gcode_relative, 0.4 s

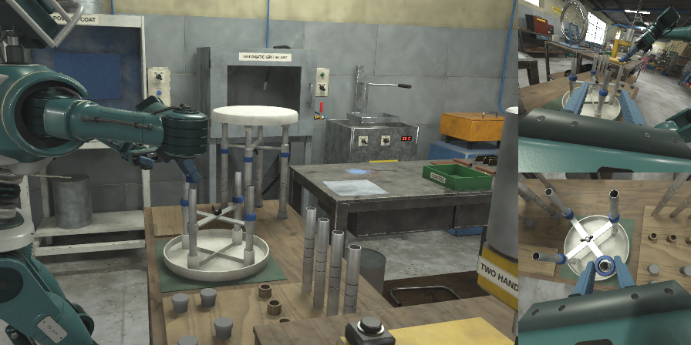R 399 -190 287, 53 -2 -85, -4 -100 0, 34. L 459 144 250, 12 -99 0, -99 -12 0, 56. Base. Camera -176 -1268 607, 58 78 -25, 81 -59 2

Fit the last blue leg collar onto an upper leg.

T1 G91 G1 X-0.3 Y5.9 Z-14.7 A-0.2 B0.0 C0.6 S0.0
